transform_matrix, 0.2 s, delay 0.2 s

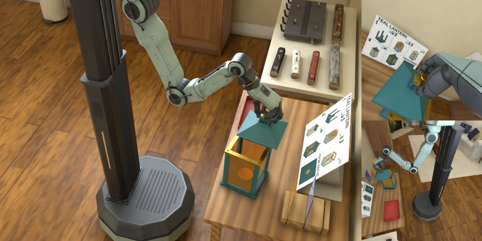R 612 -94 353, 1 1 -100, 98 -18 1, 34, tips 19 29 149, 31 82 150, 8 82 150, -13 52 68. Base. Camera 619 -1318 1517, -20 68 -71, 96 27 -1
matrix: 0.180 0.984 0.011 0.612 0.984 -0.180 0.007 -0.094 0.009 0.010 -1.000 0.353; gripper: 0.034; thumb: 0.019 0.029 0.149; index: 0.031 0.082 0.150; middle: 0.008 0.082 0.150; ring: -0.013 0.052 0.068
base: 0.000 0.000 0.000

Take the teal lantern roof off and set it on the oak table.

matrix: 0.082 0.996 0.035 0.665 0.996 -0.083 0.028 -0.016 0.031 0.032 -0.999 0.348; gripper: 0.019; thumb: 0.022 0.056 0.140; index: 0.029 0.068 0.147; middle: 0.007 0.068 0.145; ring: -0.013 0.051 0.068
